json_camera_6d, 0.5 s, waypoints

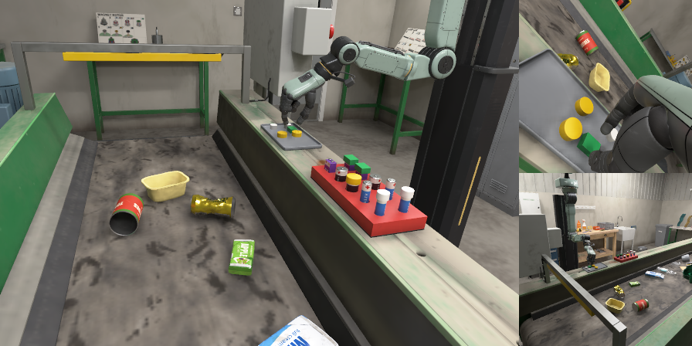R 110 -174 1230, -16 77 61, -95 5 -31, 15, tips 20 32 149, 20 80 151, 8 52 89, -13 48 80. Base. Camera 590, 5 -91 -41
{"arm": {"position": [0.110, -0.174, 1.230], "rotation": [0.273, 0.630, -0.727, -0.949, 0.053, -0.310], "gripper": 0.015, "thumb": [0.020, 0.032, 0.149], "index": [0.020, 0.080, 0.151], "middle": [0.008, 0.052, 0.089], "ring": [-0.013, 0.048, 0.080]}, "base": [0.000, 0.000, 0.000]}

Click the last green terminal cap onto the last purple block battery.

{"arm": {"position": [0.108, -0.164, 1.235], "rotation": [0.272, 0.630, -0.727, -0.949, 0.052, -0.310], "gripper": 0.014, "thumb": [0.020, 0.033, 0.148], "index": [0.020, 0.080, 0.150], "middle": [0.008, 0.052, 0.089], "ring": [-0.013, 0.048, 0.080]}, "base": [0.000, 0.000, 0.000]}
